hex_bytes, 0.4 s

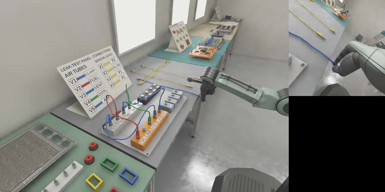R 367 563 834, 4 100 6, 51 -7 85, 1, tips 20 41 149, 22 69 151, 8 53 79, -13 50 71. Base. Camera 1410, -1 55 84, 100 2 0

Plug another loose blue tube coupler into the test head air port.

7C67F5880800800800FEF7F07BA8117F684D81B800800800800800800800800800
